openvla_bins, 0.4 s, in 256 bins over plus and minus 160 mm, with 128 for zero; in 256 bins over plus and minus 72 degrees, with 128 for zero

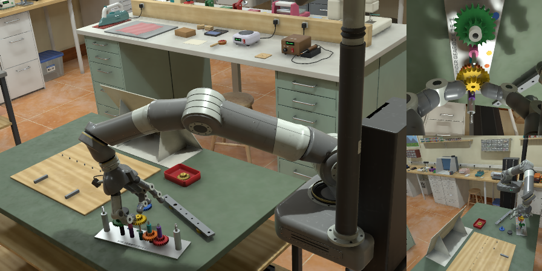R -205 248 1706, 40 87 28, 45 -46 76, 19, tips 0 -23 158, 30 97 176, 0 19 161, -30 94 177. Base. Camera 1042, -8 -90 -43

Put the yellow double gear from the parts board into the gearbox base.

130 152 140 128 128 128 6 128 128 128 128 128 128 128 128 128 128 128 128 128 128 128
